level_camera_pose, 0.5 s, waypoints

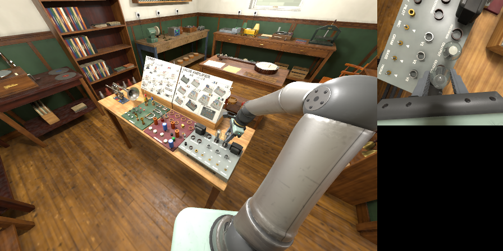R 227 572 464, -26 96 5, 14 -1 99, 40. Head 5 46. Camera 718, 0 72 70, 100 0 0
R557643366474596505514499599040 E500500

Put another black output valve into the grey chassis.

R557644366475597504513499599032 E499500
